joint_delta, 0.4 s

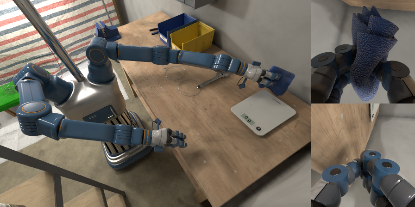R joints -6 82 40 65 134 3 159, 633 290 82, 48 82 -32, 16 28 95, 0, tips 0 -8 116, 16 5 118, -16 6 119. L joints 66 86 108 41 24 -21 150, 609 778 122, 73 65 -19, -66 64 -39, 1, tips 0 10 114, 20 -12 114, -14 -16 116. Torso joints 161. Camera 825 170 642, -58 18 -80, 47 87 -14

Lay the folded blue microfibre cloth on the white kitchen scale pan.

R500499499501500501500500t500500500i499500500m501500500 L509492452506455510447499t500492494i495504498m499507496
